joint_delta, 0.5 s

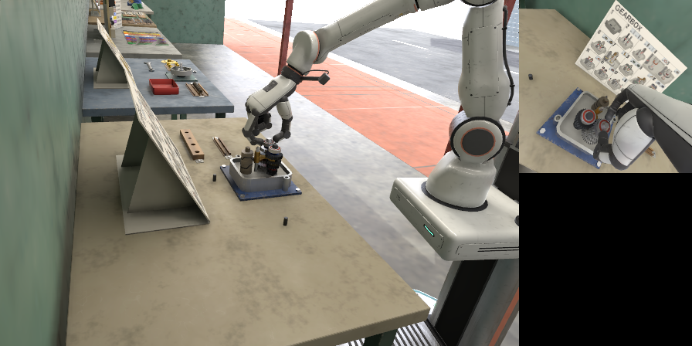R joints 32 9 114 22 43 -78, 550 -203 105, -11 -4 -99, 97 19 -12, 14, tips 25 42 154, 26 91 156, 9 64 89, -14 61 80, -31 59 72. Torso joints 463. Base. Camera 783 817 534, -19 -87 -45, -98 16 9

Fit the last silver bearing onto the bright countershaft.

R500501500501499499507t499494500i500506500m500500501r500500501l501499501 B500500500
